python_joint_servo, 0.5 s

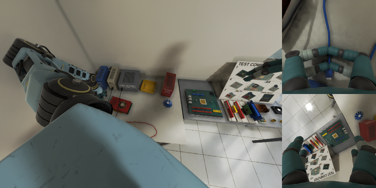R joints 94 27 -66 68 -96 115 131, 554 -173 426, 0 0 -100, 0 100 0, 112, tips 19 -66 131, 19 66 131, -19 66 131, -19 -66 131. L joints 42 94 -105 86 115 -35 -57, 187 549 -4, -9 -15 -99, -86 51 0, 0, tips 19 4 108, 19 -7 109, -19 -6 106, -19 7 106. Torso joints 803. Base. Head 40 58. Camera 106 46 688, 40 34 -85, 64 -77 0
right.servo_j([1.645, 0.465, -1.159, 1.195, -1.678, 2.008, 2.291])
right.gripper.move(0.112)
right.move_thumb(0.019, -0.066, 0.131)
right.move_index(0.019, 0.066, 0.131)
right.move_middle(-0.019, 0.066, 0.131)
right.move_ring(-0.019, -0.066, 0.131)
left.servo_j([0.726, 1.641, -1.829, 1.504, 2.014, -0.616, -0.998])
left.gripper.move(0.000)
left.move_thumb(0.019, 0.004, 0.108)
left.move_index(0.019, -0.007, 0.109)
left.move_middle(-0.019, -0.006, 0.106)
left.move_ring(-0.019, 0.007, 0.106)
torso.move(0.803)
base.move(0.000, 0.000, 0.000)
head.move(0.698, 1.013)

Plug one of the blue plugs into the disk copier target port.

left.servo_j([0.745, 1.780, -1.756, 1.637, 1.938, -0.701, -0.944])
left.move_thumb(0.019, -0.001, 0.106)
left.move_index(0.019, 0.000, 0.104)
